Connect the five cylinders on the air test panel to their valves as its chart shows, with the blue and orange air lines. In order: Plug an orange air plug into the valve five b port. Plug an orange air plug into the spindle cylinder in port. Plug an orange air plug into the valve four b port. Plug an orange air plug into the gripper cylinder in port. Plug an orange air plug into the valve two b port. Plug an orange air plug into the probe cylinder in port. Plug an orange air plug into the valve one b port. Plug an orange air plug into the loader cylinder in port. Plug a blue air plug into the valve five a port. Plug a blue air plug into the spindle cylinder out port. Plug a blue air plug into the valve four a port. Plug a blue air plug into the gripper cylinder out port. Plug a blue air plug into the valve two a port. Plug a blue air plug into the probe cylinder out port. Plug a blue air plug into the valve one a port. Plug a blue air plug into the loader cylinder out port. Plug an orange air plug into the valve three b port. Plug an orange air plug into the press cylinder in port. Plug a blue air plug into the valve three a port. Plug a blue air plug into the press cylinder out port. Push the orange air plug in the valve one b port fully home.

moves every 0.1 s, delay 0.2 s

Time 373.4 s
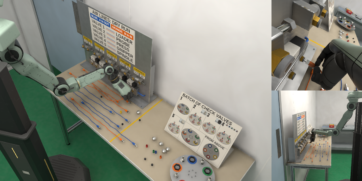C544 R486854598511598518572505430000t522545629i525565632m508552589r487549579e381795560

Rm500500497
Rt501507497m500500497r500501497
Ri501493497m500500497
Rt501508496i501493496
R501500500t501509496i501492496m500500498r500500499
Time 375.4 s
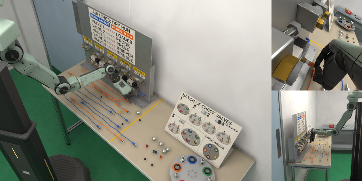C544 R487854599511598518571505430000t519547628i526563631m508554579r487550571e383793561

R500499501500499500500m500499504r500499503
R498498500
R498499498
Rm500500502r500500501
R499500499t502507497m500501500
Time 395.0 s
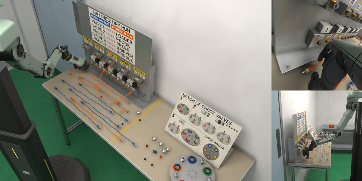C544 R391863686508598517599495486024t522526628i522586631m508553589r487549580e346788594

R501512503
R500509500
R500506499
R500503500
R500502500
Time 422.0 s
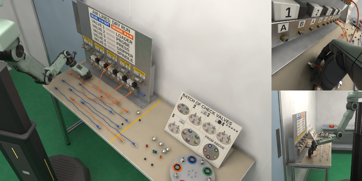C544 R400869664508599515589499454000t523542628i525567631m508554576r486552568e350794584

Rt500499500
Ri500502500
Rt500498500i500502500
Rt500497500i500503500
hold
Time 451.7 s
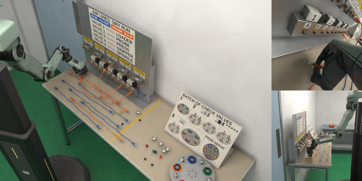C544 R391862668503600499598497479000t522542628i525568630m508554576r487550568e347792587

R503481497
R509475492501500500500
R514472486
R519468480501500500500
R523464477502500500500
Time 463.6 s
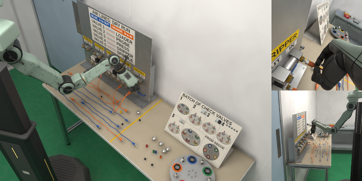C544 R497823586509598520572507431000t522546629i525563631m508553586r487549576e392789559

Rm500500496r500500497
Rt503518490i504483489m500500496r500500497
Rt503518489m500500496r500501497
R501500502
R502499503t503517490m500501497r500501497
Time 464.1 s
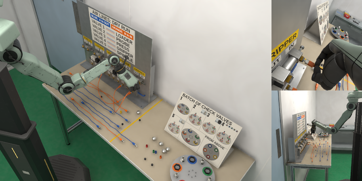C544 R497823586510598520572507431000t522546628i525562630m508553580r487549571e392789559

R504498504t503515492i503486491r500501498
R505498506t502512494i502489493m500501499
R506498507t502509495i502491495m500500502r500501501
R506498509t502506497i501494497m500499503r500500502
R507499510m500499504r500499503
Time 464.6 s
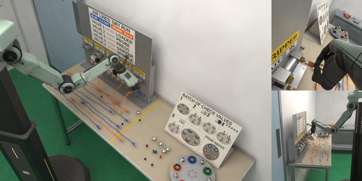C544 R498822587509598519571507430000t520546629i527563631m508554577r487551569e393788559

R507498511
R507498510
R507498511t503506497i500495497m500500502r500500502
R508498511
Rt504507497i501493497
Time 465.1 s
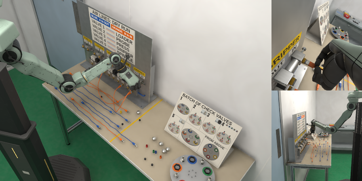C544 R499822588509598519571507430000t519545629i526563631m508553582r487550572e394787560

R506498509i502492496
R502502503500500500500t504508496
R502501503i502491495
hold
Rt503510495i500490494m500500499r500500499
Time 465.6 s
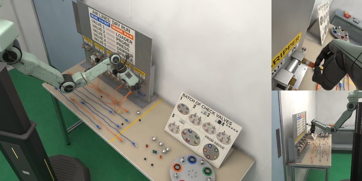C544 R499822588509598519571507430000t520546629i526564631m508553583r487550574e394788560

hold
R502500504i502489494
Rt504511494m500500499r500500499
R501499503500499499500t504512494i502488493
R502497506
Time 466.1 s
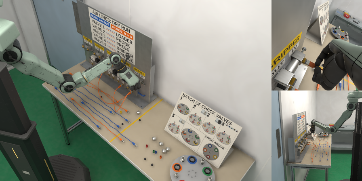C544 R499823587509598519571507429000t522546629i531563631m508553582r487550572e394788560

R501497507t503513493m500500499r500500499
Rt504513493i500487492m500500498r500501499
hold
Rt505514492i502485490r500501499
R500500501500500500500
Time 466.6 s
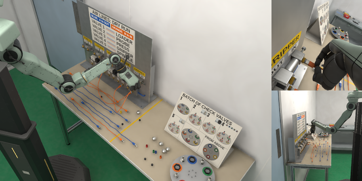C544 R498822588510598519571507430000t520547629i527563631m508553580r487550571e393788560

Rt505515491m500501499r500500499
Rt505516491i503484489r500500499
Rm500501498
Rt505517490i503483488r500500499
R500500500t506517490i504483488
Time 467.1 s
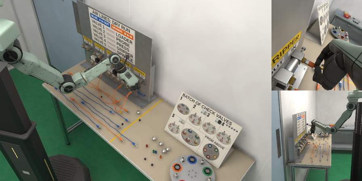C544 R499822588510598520571507430000t519547629i525563631m508554578r487551570e393788560

Rt506518490i504482488m500500499r499501499
Rt506518489r499501499
Ri504482487m500500499r500501499
Ri504483488r500500499
Rt505510494i502491493m500500502r500498503
Rt504499499i500504498m500499509r500499506
Rt503492501i499511500m500499511r500497510
Rt504491501i499512500r501498508
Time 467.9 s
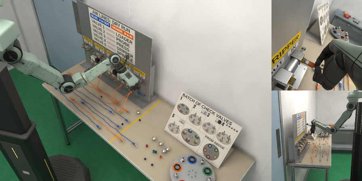C544 R499823588510598520571507430000t519547628i525563631m508554577r486551570e393788559

Rt502491501m499500506
Rt500497500i499503500r500500502
hold
R498498498i500499500
R494492494t500501500
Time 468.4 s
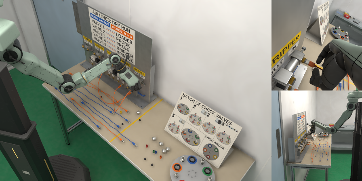C544 R499823588510598519571507430008t523537629i524575631m508553590r487548579e393788559

R489486492500499500500
R482481493500496500500
R474482499499493500500
R467489512499491500500
R461497523499488500500t500497500i500503500
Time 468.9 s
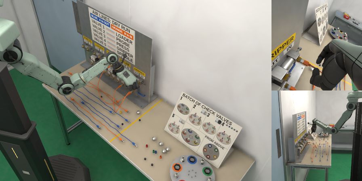C544 R492816585509598520574507433006t522538629i524575631m508553590r486548579e388792557

R460501528499487500500
R460502530500487501500
R460503531500487501500
R460503530500487500500
R460502530500487500500i499500500
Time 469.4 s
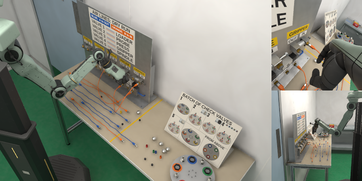C544 R471814598505598520587505451010t522536629i524578631m507553590r486548579e374799557

R461502531500487501500
R461503531499487501500
R461503530500487500500
R461503530500487500500
R461505530500487500500
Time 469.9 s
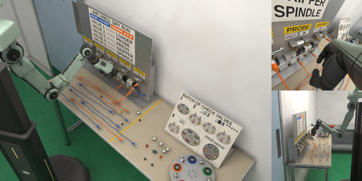C544 R449816615501598519596504474011t522535629i523578631m508553590r486548579e362802556

R461508530500487500500
R462512529500487500500
R463516528500487501500
R464520527500487501500
R465521527501488500500
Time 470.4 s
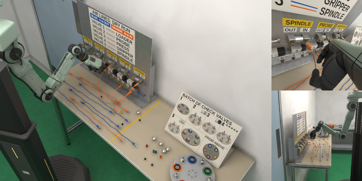C544 R427820631498598518600503498011t522535629i523578631m508553590r486548579e353804554

R465522527501488500500
R465523527500487500500
R465522527500487500500
R465522527501487500500
R465522527501487500500
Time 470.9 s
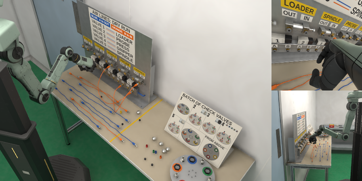C544 R407832646494598516597502522011t522535629i523578631m508553590r486548579e347805552

R465522527501487500500
R465522527501488500500
R465522527501488500500
R465522527501487500500
R465522527501487500500
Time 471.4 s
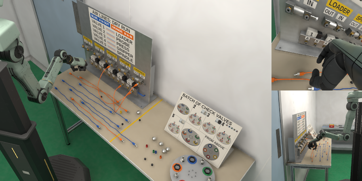C544 R387844661491598515589501545011t522535629i523578631m508553590r486548579e345805554

R468522525501488500500
R474523520501490500500
R482522515501492500500
R491519508501494500500
R498515503
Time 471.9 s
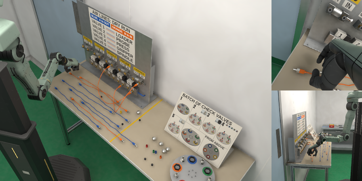C544 R370857673489599513577500563011t522535629i523578631m508553590r486548579e343804559

R501508500
R501502500
R500500500500500500500
hold
R499502501
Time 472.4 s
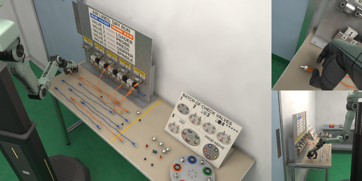C544 R369862675488599513575500566011t522535629i523578631m508553590r486548579e343804559

R494508505
R491514507
R493514504
R497511501
R500509500
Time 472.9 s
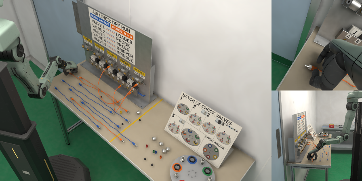C544 R366867677489599513575500566011t522535629i523578631m508553590r486548579e343804561

R501506500
R501503500
hold
R500501500t500502500i501497500
Rt500505500i501495500
Ri501495500
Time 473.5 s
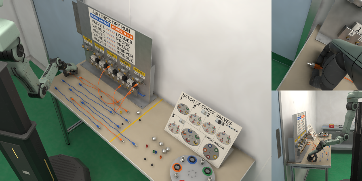C544 R366870677489599513575500566010t522536629i523577631m508553590r486548579e343803561

Ri500495500
Ri500495500
Ri500495500
Rt500497499i500499499
Rt501505497i502493496m500500497r500500498
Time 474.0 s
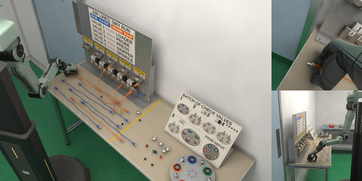C544 R366870677489599513575500566002t522540629i524571631m508553590r486548579e343803561

Rt502513493i503487492m500499496r500500496
Rt502517492i503485491
R500499500m501500496r500500496
R500496500t502517492i502485492m501500496r500500497
R500492500i502484492m500500496r500500497
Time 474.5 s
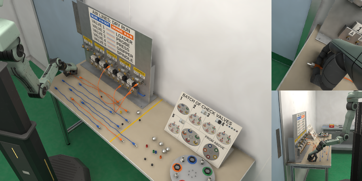C544 R366870677489599513575500566000t523542627i526568629m508552585r486549575e343804561

R502489499t502514494i502486493m500500496r500501497
R504487497t501511495i502489494m500500496r500501497
R504487497m500500496r500501497
R502489498t500508496i499491495m500500496r500501497
Rt501506497i502493496m500501497r500501497
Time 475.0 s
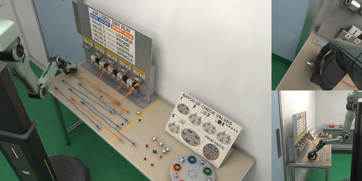C544 R367864676489598513575500566000t523542628i525568630m508552579r486550570e343804560

Rr500501498
R500500500i501493496m500502499r500502499
hold
hold
hold
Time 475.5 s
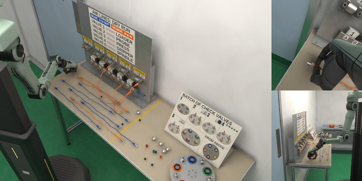C544 R367863676489599513575500566000t523542628i525567630m508554575r486552567e343804560

hold
R500500501
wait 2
R499491503501500499500
R498480507502501498500
R497472510503502497500
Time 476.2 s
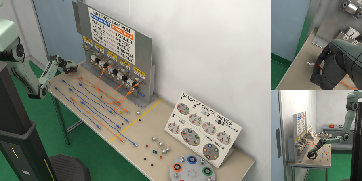C544 R368862676489599513575500566000t523542628i525567630m508554575r486552567e343804560

R496466512504502495500
R495459514505503494500
R495454516505504493500t501508497
R495452516505504493500t501510496i502491495
R495452516506503492500t501512495i502489494
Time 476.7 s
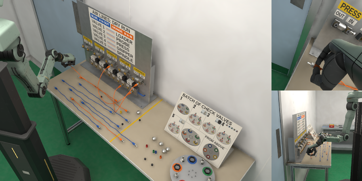C544 R366846682497598520577490563000t523542628i525567630m508554575r486552567e342803562

R496452516506503492500t501513493i502487492
R496452516506504492500t501515492i503485491
R497452515506504492500t502516491i504484489
R497452515505504492500
R498452515505504492500t501517492i503483490
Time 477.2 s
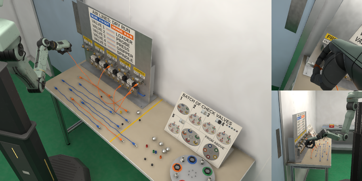C544 R364816692514594532578470554000t523542628i525568631m508554575r486552567e338799573

R498451515506503492500t502517492
R499451514506503492500t501513494i503486492
R500451513506504492500t501511495i502488493
R500451513505504492500t500508497i501491495
R500452514505503492500t500509496i500490494
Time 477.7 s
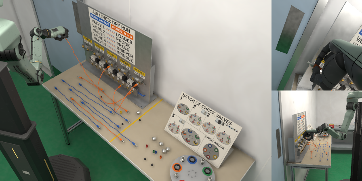C544 R364789700530586540576453545000t523543628i526568631m508554575r486552567e334793585

R500452514505503492500t500508496i499491495
R500451513506504492500
R500451513506504492500t501508496i502491495
R500453513505503491500t501509495i502490494
R500457512505503492500t501509496
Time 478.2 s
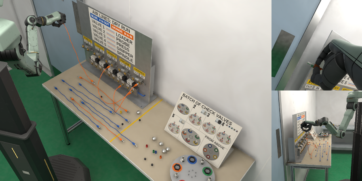C544 R365761708546576546570438534000t523542629i524568631m508554575r486552567e330784598

R500462510504503493500t501510496i502489494
R500468509503502494500
R501475507503502496500t501510495
R501487503502501498500
R500496501501500499500
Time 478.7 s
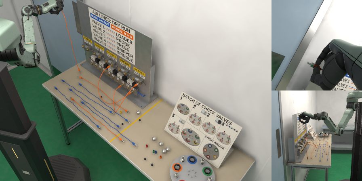C544 R365740714558566548563427526000t523542629i524567631m508554575r486552567e327775607

hold
hold
hold
hold
hold
